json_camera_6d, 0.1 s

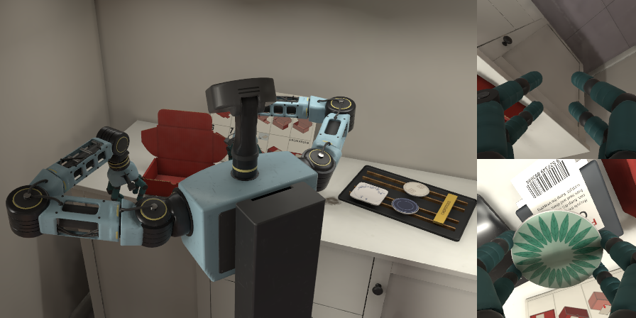R 21 12 1782, 0 86 51, -72 -36 60, 77, tips 19 -46 131, 19 47 131, -19 44 131, -19 -43 131. L -323 113 1527, 6 73 68, -87 37 -32, 28, tips 19 22 131, 19 -22 131, -19 -23 131, -19 22 131. Base. Camera 1056, 1 -86 -51
{"right": {"position": [0.021, 0.012, 1.782], "rotation": [-0.697, 0.364, -0.618, -0.717, -0.359, 0.597], "gripper": 0.077, "thumb": [0.019, -0.046, 0.131], "index": [0.019, 0.047, 0.131], "middle": [-0.019, 0.044, 0.131], "ring": [-0.019, -0.043, 0.131]}, "left": {"position": [-0.323, 0.113, 1.527], "rotation": [0.490, 0.568, -0.662, -0.870, 0.374, -0.323], "gripper": 0.028, "thumb": [0.019, 0.022, 0.131], "index": [0.019, -0.022, 0.131], "middle": [-0.019, -0.023, 0.131], "ring": [-0.019, 0.022, 0.131]}, "base": [0.000, 0.000, 0.000]}

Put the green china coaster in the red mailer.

{"right": {"position": [-0.056, 0.010, 1.785], "rotation": [-0.540, 0.425, -0.726, -0.842, -0.289, 0.456], "gripper": 0.062, "thumb": [0.019, -0.032, 0.131], "index": [0.019, 0.023, 0.130], "middle": [-0.019, 0.023, 0.129], "ring": [-0.019, -0.020, 0.129]}, "left": {"position": [-0.323, 0.113, 1.527], "rotation": [0.489, 0.568, -0.662, -0.870, 0.375, -0.321], "gripper": 0.028, "thumb": [0.019, 0.023, 0.131], "index": [0.019, -0.022, 0.131], "middle": [-0.019, -0.022, 0.130], "ring": [-0.019, 0.021, 0.131]}, "base": [0.000, 0.000, 0.000]}
